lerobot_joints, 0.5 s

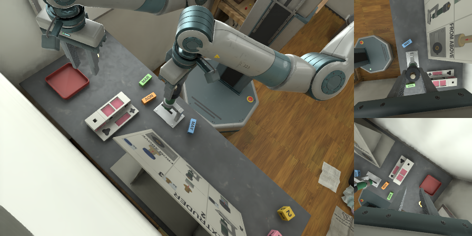R joints 51 -4 22 68 -21 -114 -41, 729 -327 985, 0 0 -100, 34 -94 0, 44. L joints 53 -5 -60 74 43 -105 149, 599 -108 946, 0 0 -100, 100 -5 0, 43. Torso joints 870. Camera 919 11 1543, -39 -8 -92, -59 78 18
{"right_j1.pos": 50.6, "right_j2.pos": -3.7, "right_j3.pos": 21.9, "right_j4.pos": 67.9, "right_j5.pos": -20.7, "right_j6.pos": -114.0, "right_j7.pos": -40.6, "right_grip.pos": 34, "left_j1.pos": 52.8, "left_j2.pos": -4.7, "left_j3.pos": -59.8, "left_j4.pos": 74.2, "left_j5.pos": 43.4, "left_j6.pos": -104.8, "left_j7.pos": 149.1, "left_grip.pos": 33, "t1.pos": 869.9}

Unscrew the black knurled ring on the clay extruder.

{"right_j1.pos": 50.6, "right_j2.pos": -3.7, "right_j3.pos": 21.9, "right_j4.pos": 67.9, "right_j5.pos": -20.7, "right_j6.pos": -114.0, "right_j7.pos": -40.6, "right_grip.pos": 34, "left_j1.pos": 51.9, "left_j2.pos": -5.3, "left_j3.pos": -57.5, "left_j4.pos": 74.2, "left_j5.pos": 41.4, "left_j6.pos": -106.3, "left_j7.pos": 157.4, "left_grip.pos": 23, "t1.pos": 870.0}
